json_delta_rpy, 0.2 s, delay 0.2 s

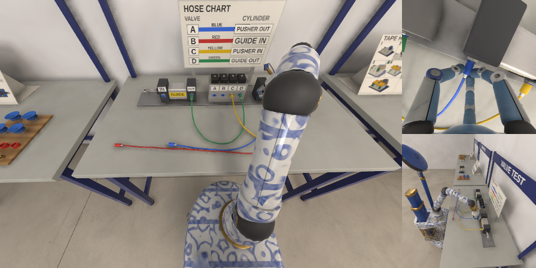R 596 -184 68, 34 1 -94, -9 -100 -4, 9, tips 0 -17 147, 4 8 144, -8 8 143. Base. Head 0 53. Camera 15 151 505, 61 0 -79, 0 -100 0

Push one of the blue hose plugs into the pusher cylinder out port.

{"arm": {"grip": 0.11, "thumb": {"thumb_x": 0.0, "thumb_y": -3.3, "thumb_z": -0.1}, "index": {"index_x": 1.0, "index_y": 0.6, "index_z": -0.4}, "middle": {"middle_x": -1.7, "middle_y": 0.6, "middle_z": 0.1}}, "base": {"forward": -0.3, "left": 0.0, "turn_left": 0.0}}
